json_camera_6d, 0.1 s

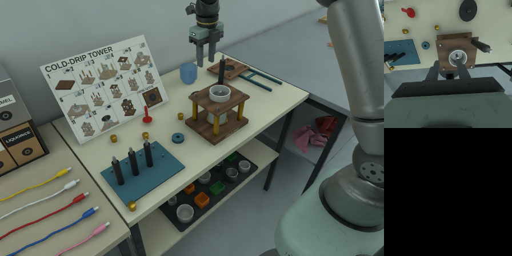R 47 -229 879, 1 75 66, 74 -44 50, 42. Base. Camera 690, 1 -75 -66
{"arm": {"position": [0.047, -0.229, 0.879], "rotation": [-0.667, -0.489, 0.561, 0.745, -0.444, 0.498], "gripper": 0.042}, "base": [0.000, 0.000, 0.000]}

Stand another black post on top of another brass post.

{"arm": {"position": [0.015, -0.192, 0.859], "rotation": [-0.730, -0.449, 0.516, 0.683, -0.485, 0.545], "gripper": 0.042}, "base": [0.000, 0.000, 0.000]}
